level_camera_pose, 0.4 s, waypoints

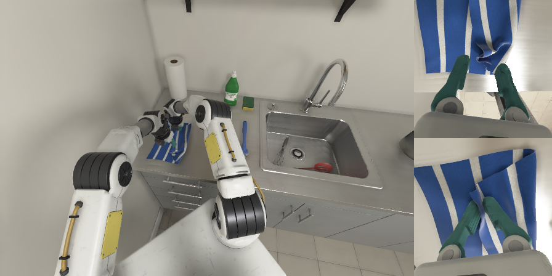R -156 727 636, -2 97 23, 100 4 -7, 1. L -175 661 489, 11 98 18, 93 -4 -36, 35. Camera 1659, 0 79 62, 100 0 0
R461682409498597523600504493001 L456665372511598518593496464035

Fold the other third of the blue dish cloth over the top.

R461682409498597523600504493000 L459665372504598518598499482035
